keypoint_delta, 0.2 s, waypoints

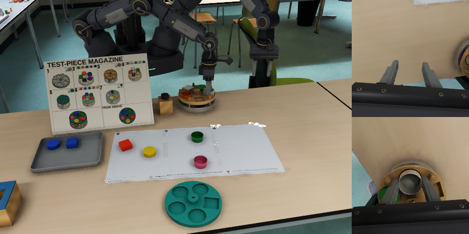R 129 642 1251, 0 100 0, -16 0 -99, 47. L 348 552 1217, 0 100 0, -99 0 11, 49. Base. Camera 722, -2 53 85, 100 3 0

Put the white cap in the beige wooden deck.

R502502500499500496501500504 L500500500
